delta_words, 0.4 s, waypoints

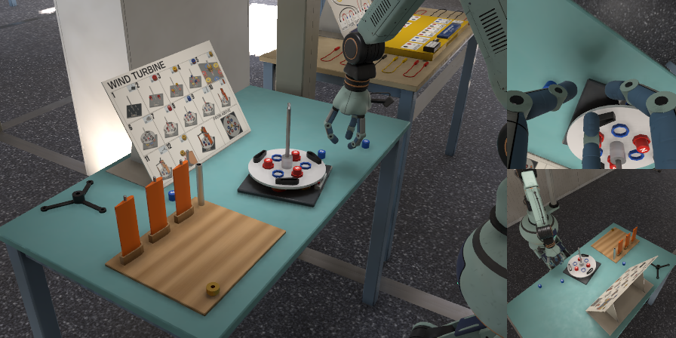R 237 612 1207, -7 99 8, -50 3 -86, 33, tips 0 -25 147, 21 12 147, -21 12 147. Base. Camera 713, 0 50 86, 100 0 0

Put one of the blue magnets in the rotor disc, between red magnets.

R right 80 down 28 away 130 tipnear 2 open 1t500500500i500500500m500500500
